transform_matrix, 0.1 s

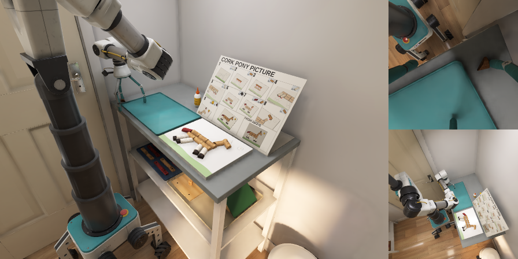R 352 167 17, 3 -7 -100, 92 40 0, 147, tips 0 -80 200, 70 40 199, -69 40 200. Base. Camera -180 -805 532, 61 57 -55, 68 -73 0
matrix: -0.397 0.917 0.025 0.352 0.915 0.398 -0.066 0.167 -0.071 -0.003 -0.998 0.017; gripper: 0.147; thumb: 0.000 -0.080 0.200; index: 0.070 0.040 0.199; middle: -0.069 0.040 0.200
base: 0.000 0.000 0.000

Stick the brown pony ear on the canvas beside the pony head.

matrix: -0.398 0.917 0.024 0.352 0.915 0.399 -0.067 0.168 -0.071 -0.005 -0.997 0.019; gripper: 0.148; middle: -0.070 0.040 0.200
